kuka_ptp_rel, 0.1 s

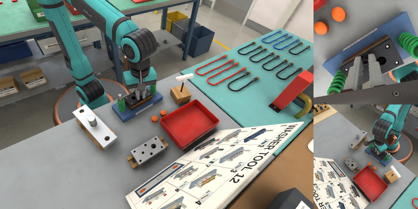R joints -18 -13 116 0 77 -150, 489 141 75, 0 0 -100, -20 -98 0, 12. Camera 892 -63 575, -51 37 -77, 52 85 6

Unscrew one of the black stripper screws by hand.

GRIP(26.9)
